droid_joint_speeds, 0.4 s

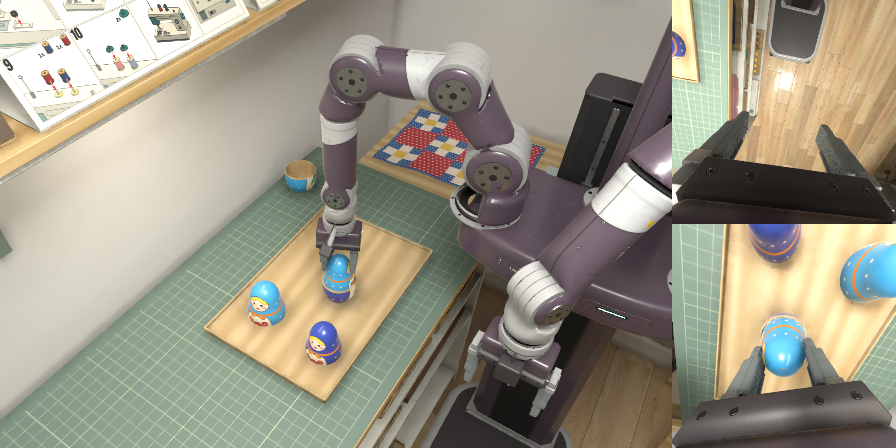R joints 75 33 48 99 -4 0 82, 132 -463 109, 0 0 -100, 45 -89 0, 54. L joints -37 22 15 110 0 33 37, 349 -29 300, 0 0 -100, 0 100 0, 94. Torso joints 876. Base. Camera 862 0 1071, -60 -39 -69, -55 84 0

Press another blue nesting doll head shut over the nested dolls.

[0.00, 0.07, 0.11, -0.15, 0.02, -0.03, -0.03, 0.53, 0.00, 0.07, 0.01, 0.01, 0.00, -0.09, 0.00, 0.00, 0.028, 0.000, 0.000, 0.000]
